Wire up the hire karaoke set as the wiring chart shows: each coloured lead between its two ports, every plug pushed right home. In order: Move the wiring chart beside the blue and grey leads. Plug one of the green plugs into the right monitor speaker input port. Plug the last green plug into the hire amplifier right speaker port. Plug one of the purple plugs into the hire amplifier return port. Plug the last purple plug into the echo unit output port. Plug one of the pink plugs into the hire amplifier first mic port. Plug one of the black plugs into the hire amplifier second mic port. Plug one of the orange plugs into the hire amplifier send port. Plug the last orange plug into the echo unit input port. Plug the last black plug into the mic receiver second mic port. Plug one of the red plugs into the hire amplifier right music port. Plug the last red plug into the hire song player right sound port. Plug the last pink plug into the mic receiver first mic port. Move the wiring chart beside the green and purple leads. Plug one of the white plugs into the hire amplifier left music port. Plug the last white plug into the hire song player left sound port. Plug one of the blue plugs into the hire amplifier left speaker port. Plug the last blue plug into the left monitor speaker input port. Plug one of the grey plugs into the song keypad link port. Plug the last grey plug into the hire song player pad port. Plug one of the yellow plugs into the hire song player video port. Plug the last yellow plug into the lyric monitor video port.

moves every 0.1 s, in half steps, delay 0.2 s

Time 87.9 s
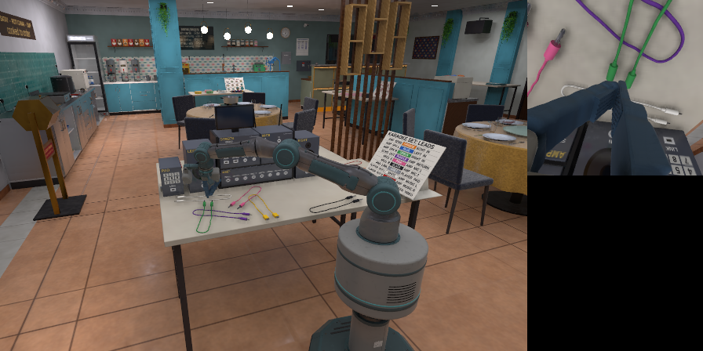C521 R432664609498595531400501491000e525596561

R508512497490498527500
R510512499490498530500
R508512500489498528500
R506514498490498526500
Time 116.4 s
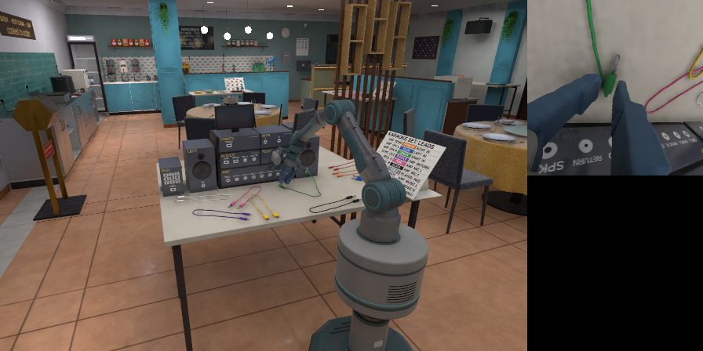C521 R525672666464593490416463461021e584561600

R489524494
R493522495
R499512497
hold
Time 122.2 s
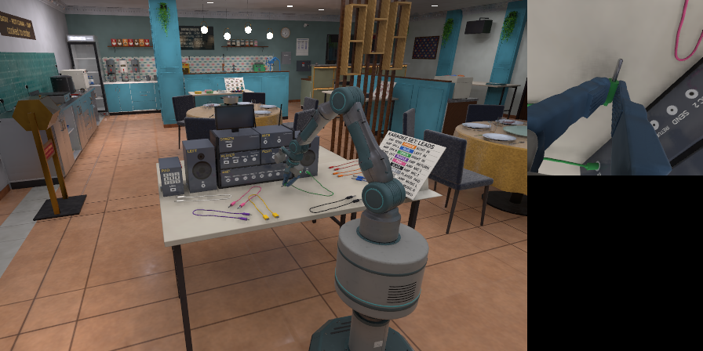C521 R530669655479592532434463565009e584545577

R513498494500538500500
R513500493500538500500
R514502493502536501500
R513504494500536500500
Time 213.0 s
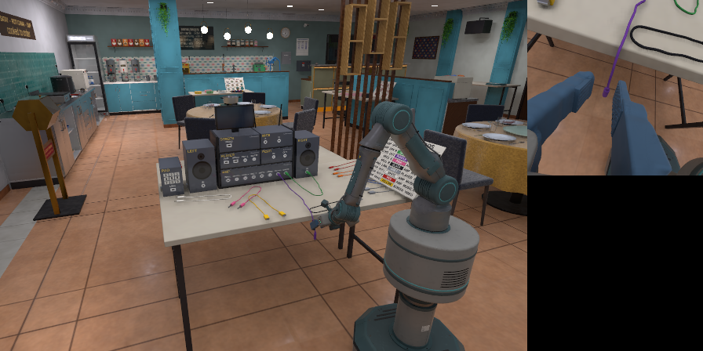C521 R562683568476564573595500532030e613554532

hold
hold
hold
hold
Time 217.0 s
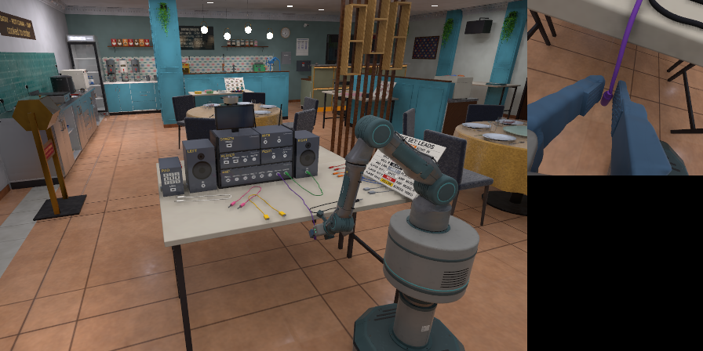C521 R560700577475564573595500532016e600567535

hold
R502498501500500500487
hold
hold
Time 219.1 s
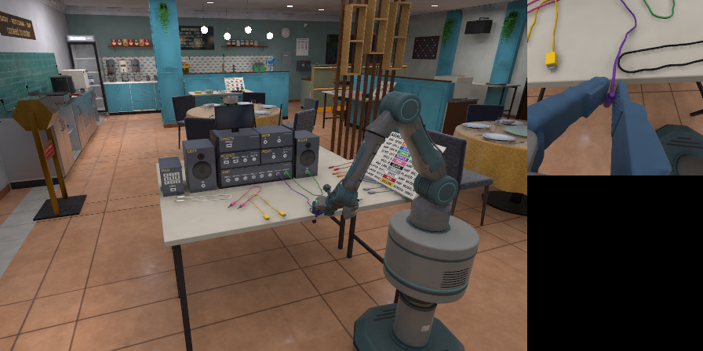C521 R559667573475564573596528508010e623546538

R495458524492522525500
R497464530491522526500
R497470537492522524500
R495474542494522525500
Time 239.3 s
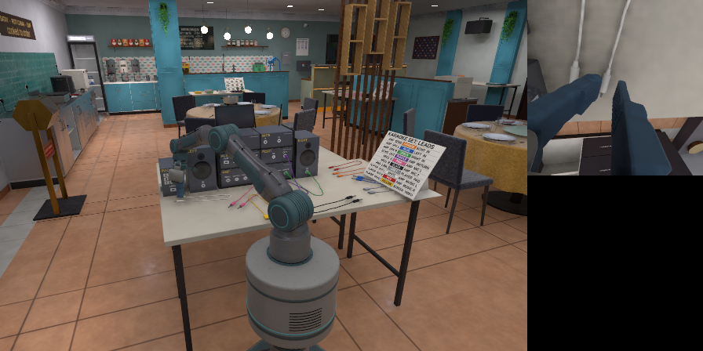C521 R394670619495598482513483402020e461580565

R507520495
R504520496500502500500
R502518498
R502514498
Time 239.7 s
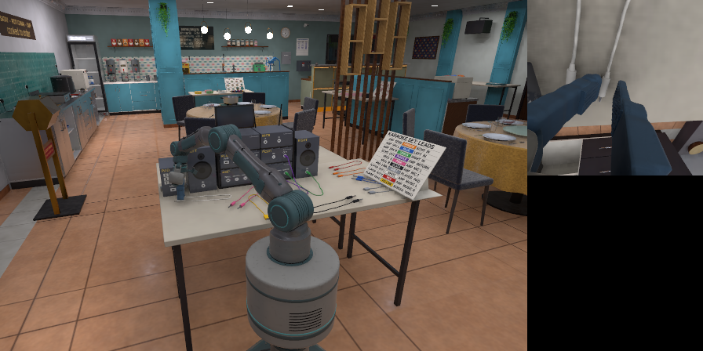C521 R394674619495598482513483402020e461580565

R502508498
R505502492500502502500
R505500486498504502500
R506498478496504500500
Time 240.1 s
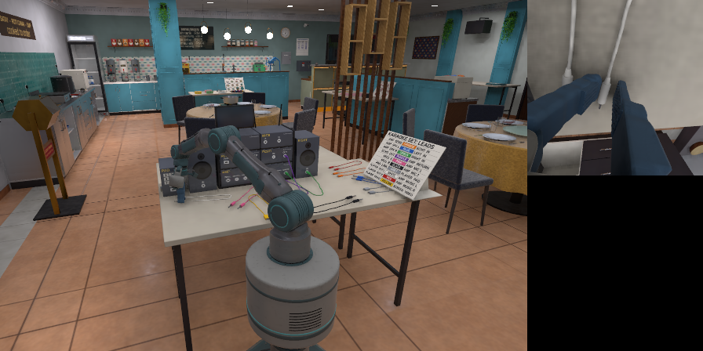C521 R394678618495598482512483402020e460582566

R506498474494506500496
R504498468492510500500
R504498466492514500500
R503498466490516500506
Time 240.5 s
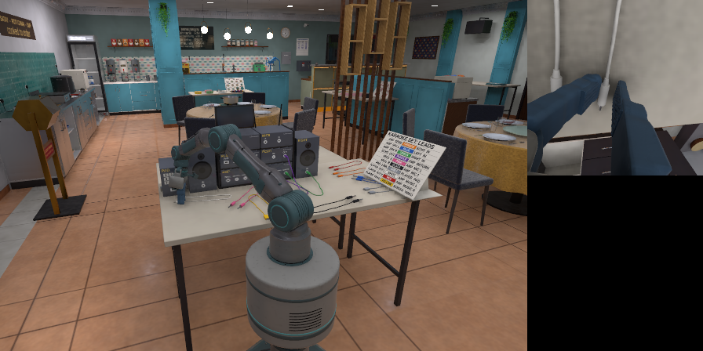C521 R395678615495598480509480402020e461580565

R502498468490520500494
R497496472488524501500
R491496471488526501497
R490496473488526502500
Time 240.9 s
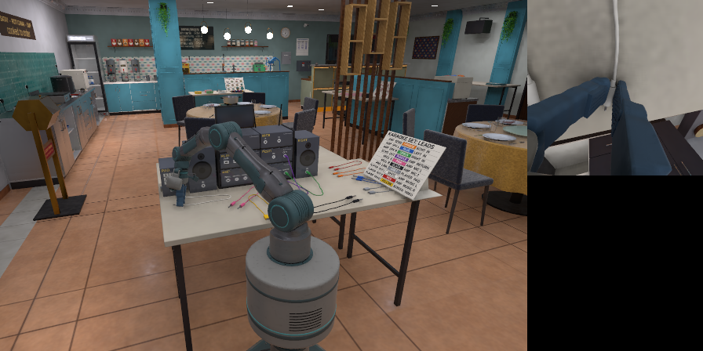C521 R395678609492596474498474403010e462577563

R493496473490526502503
R492500475492528502500
R490504476494528502500
R490506478494528502500
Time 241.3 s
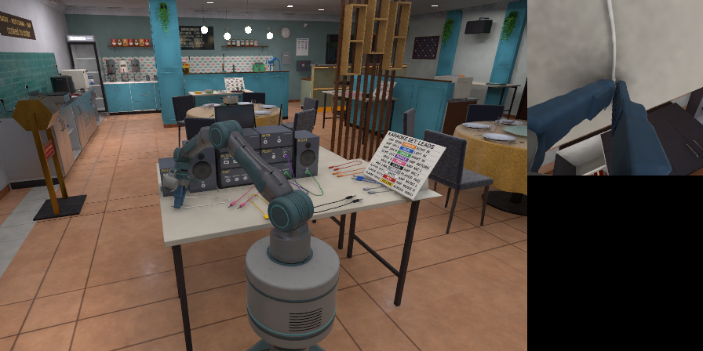C521 R393677603486594469480466408004e463575563

R487508480496528502500
R484510481499528503500
R485510481499526503500
R483512480498526501500
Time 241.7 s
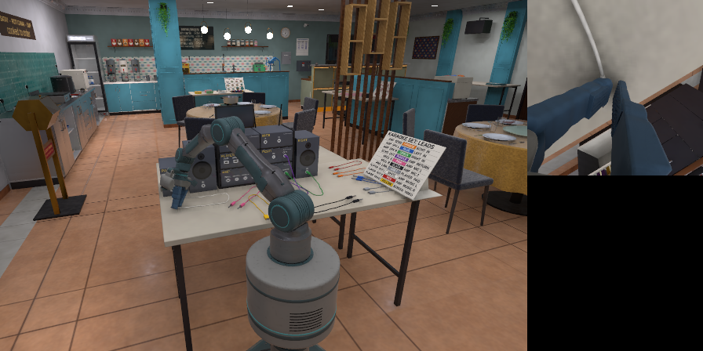C521 R391677599479593469461463415006e464571560

R479514478498526501500
R477514477498526501500
R479514479498528501500
R481514480499528501500
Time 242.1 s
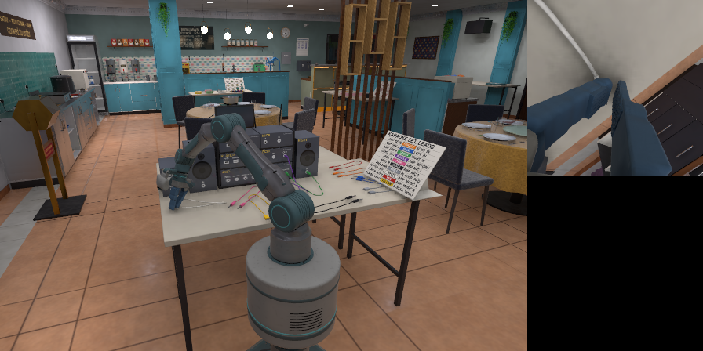C521 R388676597473593475446464424007e465568557

R482514481499526501500
R483514483497526503500
R483514482498526503500
R483514483496526502500
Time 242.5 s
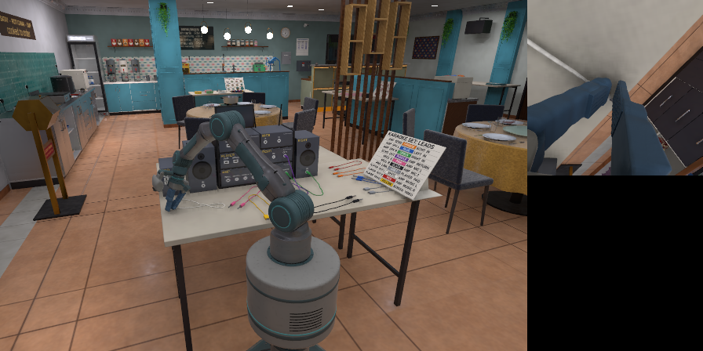C521 R384676594469593481431464437008e464564553

R481514481497526501500
R484512484497528501500
R483512485499526502500
R483512489499524502500
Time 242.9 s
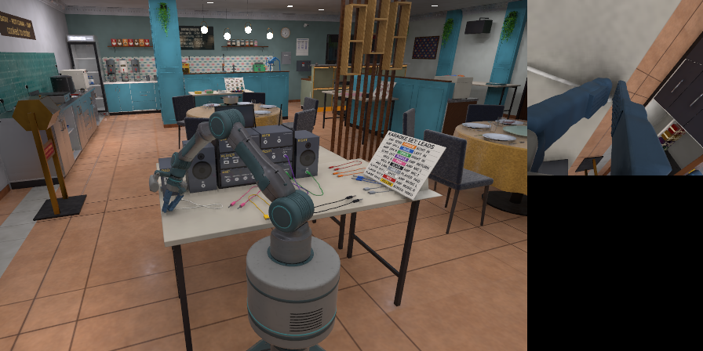C521 R381676591465593487420463452007e464562550

R486512491497520501500
R490512493497514501500
R492512492498508501500
hold
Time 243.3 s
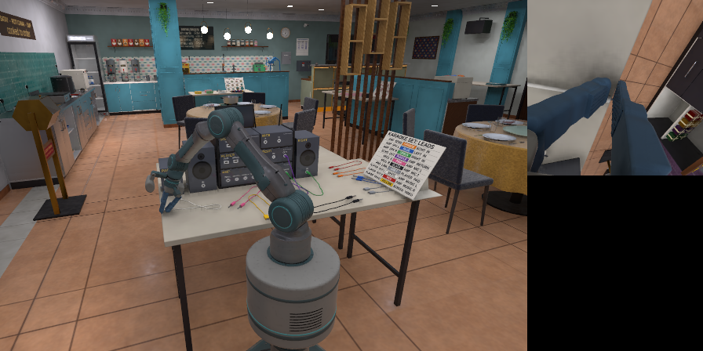C521 R379676590463593495413464467008e464561547

hold
R497512497
hold
R497510497
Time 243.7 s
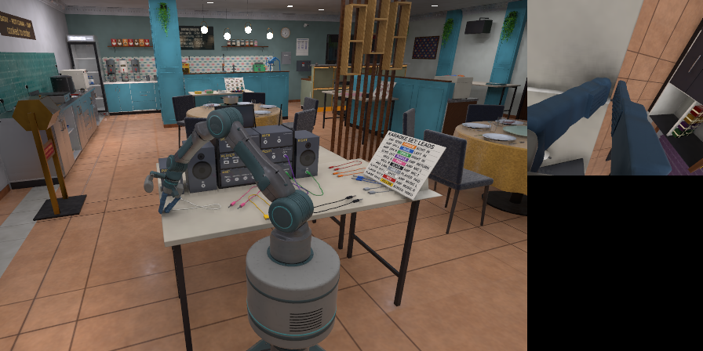C521 R378676589463593496411464471008e463560546

R497504497
R497496497
R502488500498500500500
R513480505499502496500
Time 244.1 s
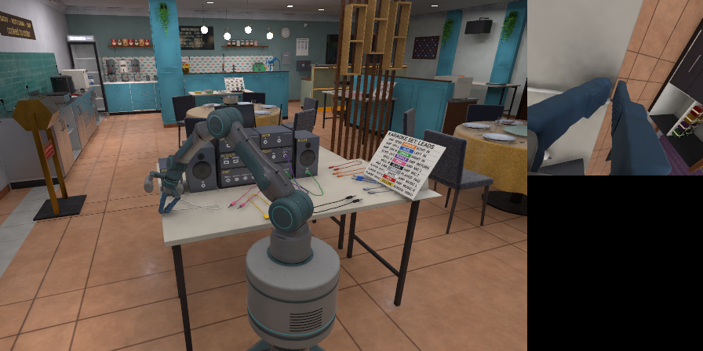C521 R378676589463593496411464471008e463560546

R524480510500502492500
R532486512500504490500
R536494512499504485500
R540496515499504485500
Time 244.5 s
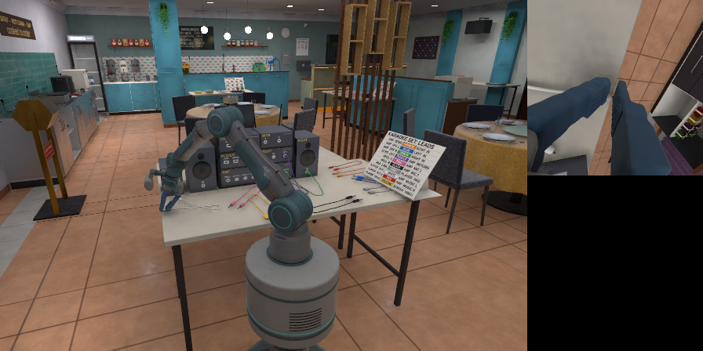C521 R380674590466594496410467472009e465559546

R539498517500506484500
R539498517502506484500
R534500515501504486500
R530504514500504488500
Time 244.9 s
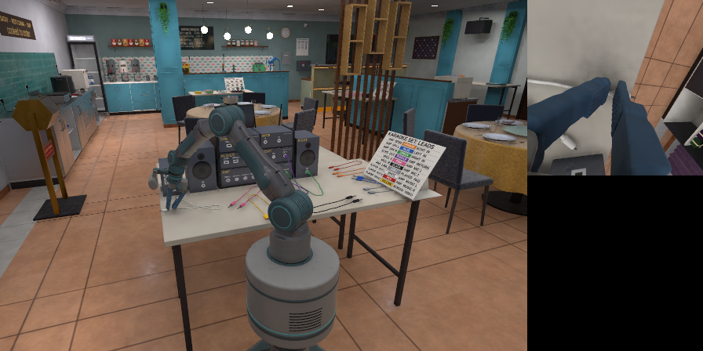C521 R388674594476597496406476475009e466559547

R524510511500504490500
R517514506501502494500
R512512502501500496500
R506510499
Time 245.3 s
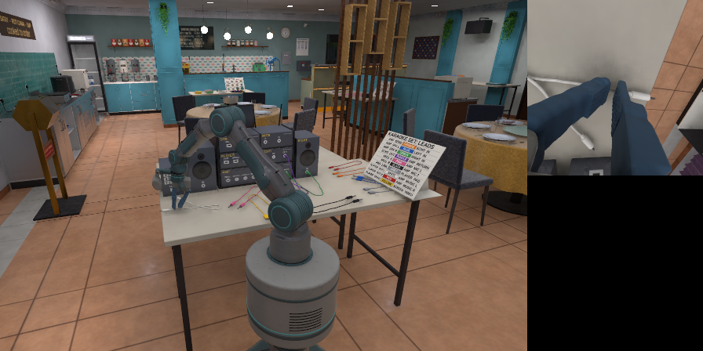C521 R394675597485599497404485478009e466560548

R496504497
R487500495
R477500493
R471500492
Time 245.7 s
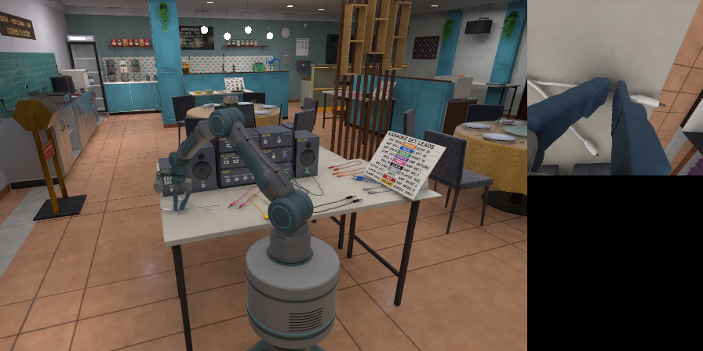C521 R395677597487599497403486479009e465561549

R469502490
R471502492
R471502492
R471504492
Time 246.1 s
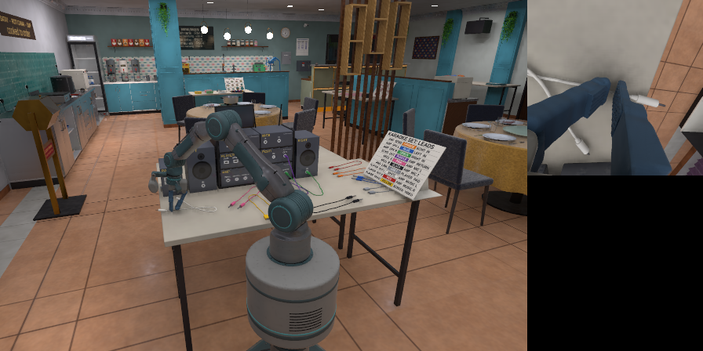C521 R389678596487599497403487478009e462563549

R473504491
R475504491
R481504492
R487502493
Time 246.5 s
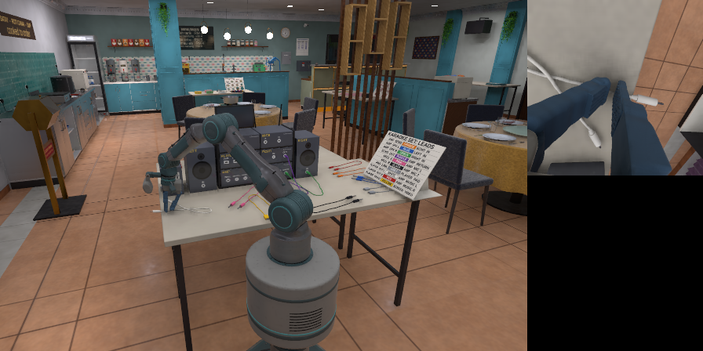C521 R383678595487599498403487478009e459566548

R493502495
hold
hold
hold
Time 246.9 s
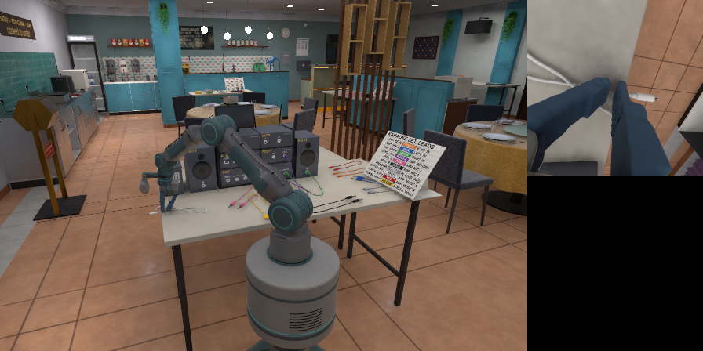C521 R380678594487599498403487478009e457568548

hold
hold
hold
hold
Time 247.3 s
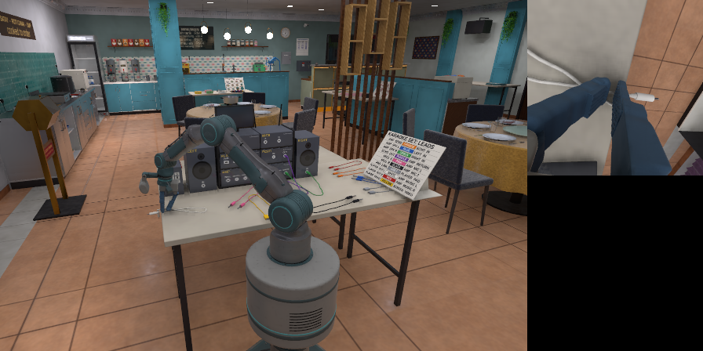C521 R380678594487599498403487478009e457568548

hold
hold
hold
hold
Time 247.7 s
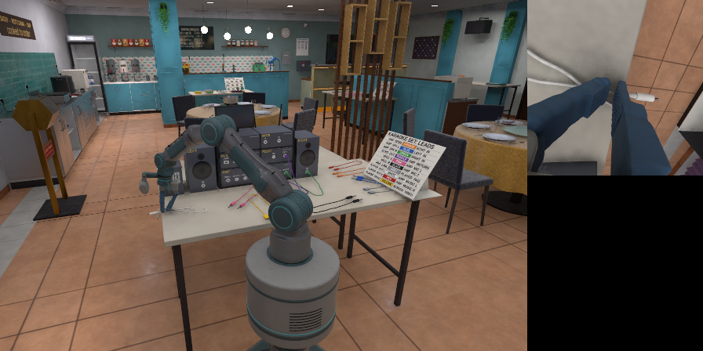C521 R380678594487599498403487478009e457568548

hold
hold
hold
hold
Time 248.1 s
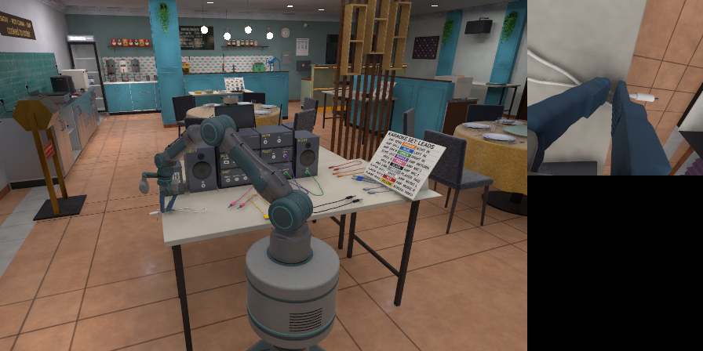C521 R380678594487599498403487478009e457568548

hold
hold
hold
hold
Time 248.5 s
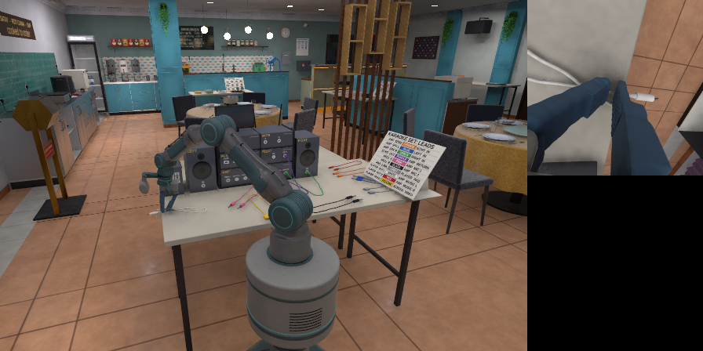C521 R380678594487599498403487478009e457568548

hold
hold
hold
hold
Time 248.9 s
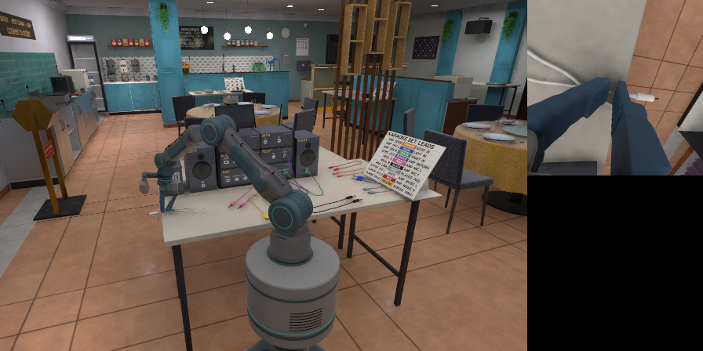C521 R380678594487599498403487478009e457568548

hold
hold
hold
hold
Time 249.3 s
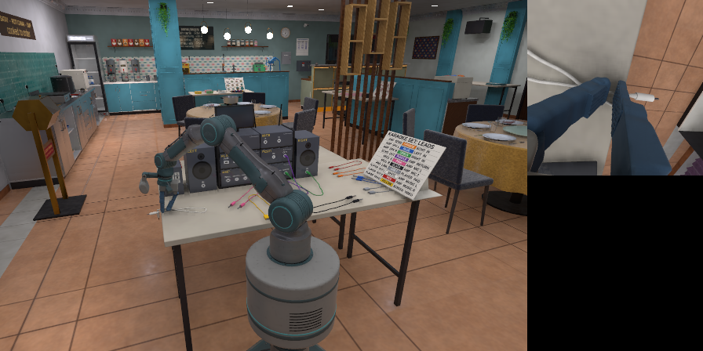C521 R380678594487599498403487478009e457568548

hold
hold
hold
hold
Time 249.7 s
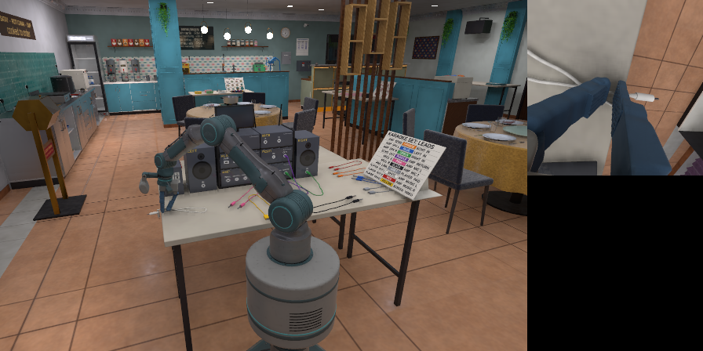C521 R380678594487599498403487478009e457568548

hold
hold
hold
hold
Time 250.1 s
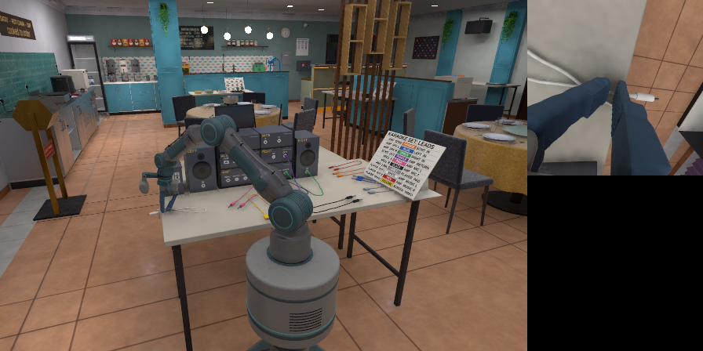C521 R380678594487599498403487478009e457568548

hold
hold
hold
hold
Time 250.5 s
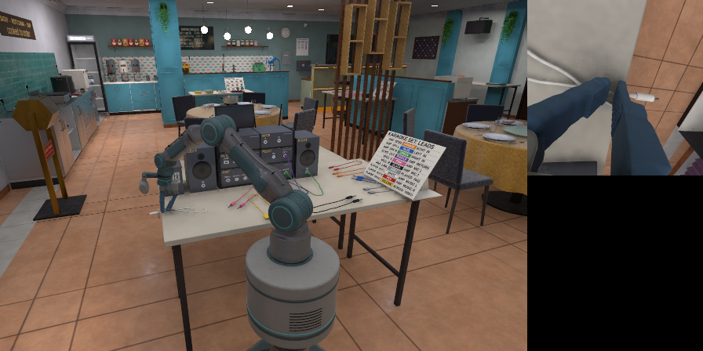C521 R380678594487599498403487478009e457568548

hold
hold
hold
hold
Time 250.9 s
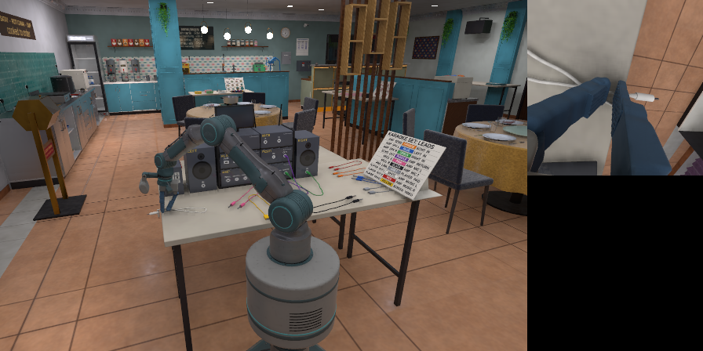C521 R380678594487599498403487478009e457568548

hold
hold
hold
hold
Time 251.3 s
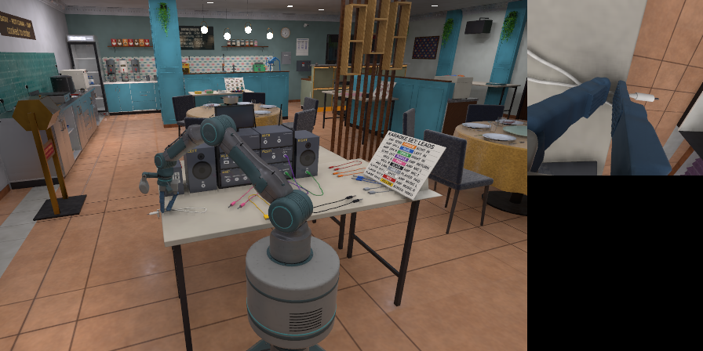C521 R380678594487599498403487478009e457568548

hold
hold
hold
hold
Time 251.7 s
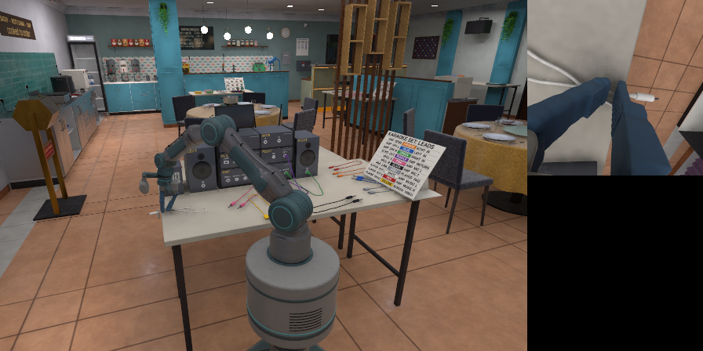C521 R380678594487599498403487478009e457568548

hold
hold
hold
hold
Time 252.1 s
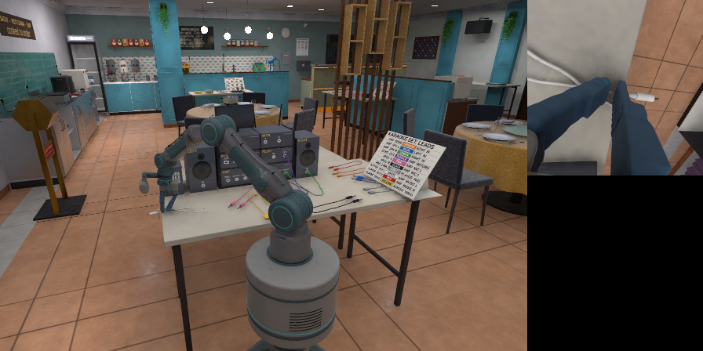C521 R380678594487599498403487478009e457568548

hold
hold
hold
hold
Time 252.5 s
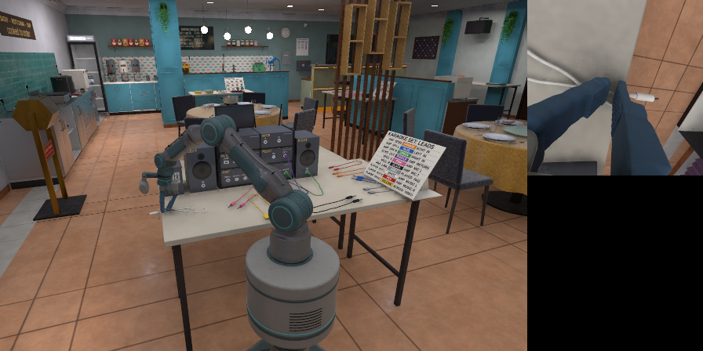C521 R380678594487599498403487478009e457568548

hold
hold
hold
hold
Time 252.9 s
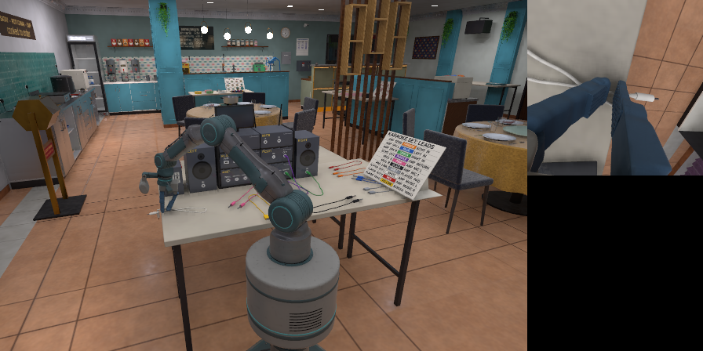C521 R380678594487599498403487478009e457568548

hold
hold
hold
hold
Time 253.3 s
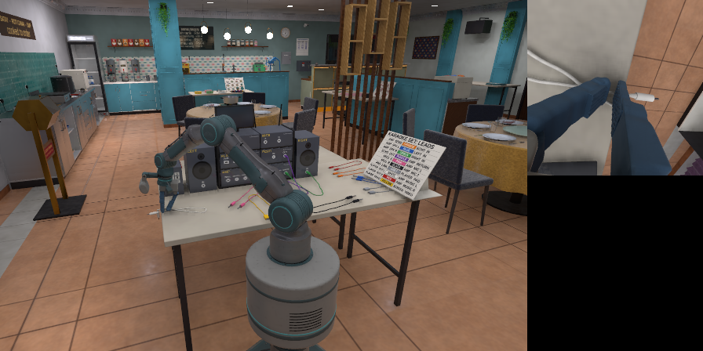C521 R380678594487599498403487478009e457568548

hold
hold
hold
hold
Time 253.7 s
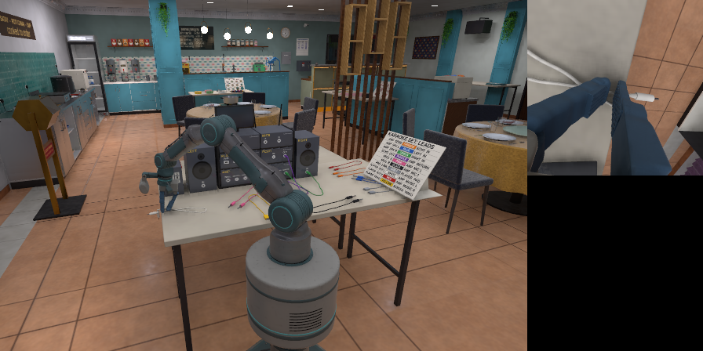C521 R380678594487599498403487478009e457568548

hold
hold
hold
R500500498
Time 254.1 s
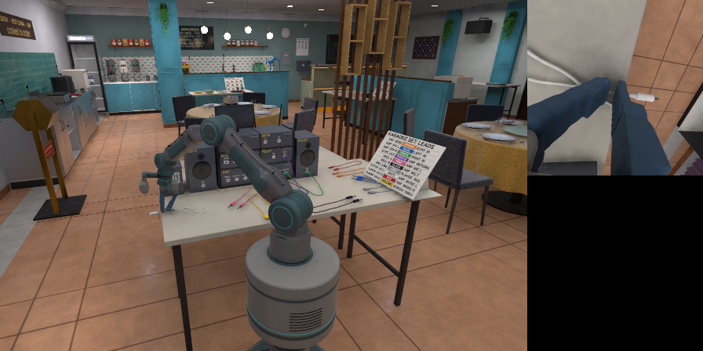C521 R380678594487599498403487478009e457568548

R502498498
R502494498
R503490496
R503488496
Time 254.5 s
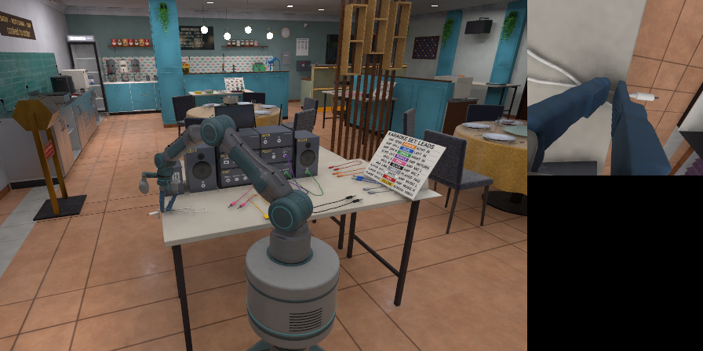C521 R380677594487599498403487478009e457568548

R502484498
R500484498500494500500
R498482498500484498508
R497480495500476498500
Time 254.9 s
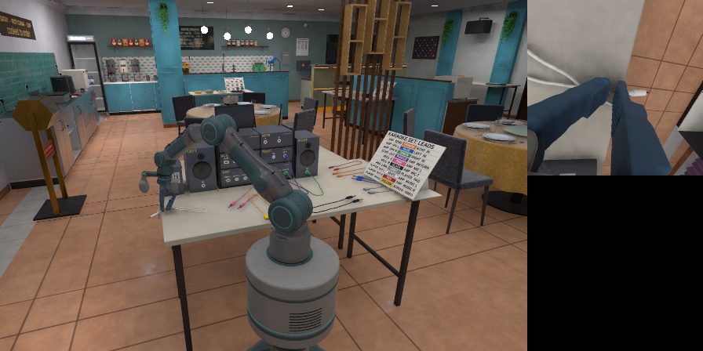C521 R380676594487599497403487478009e457567548

R495474497501470496500
R497476497501468496500
R496480499503468497500
R498488499503468499500
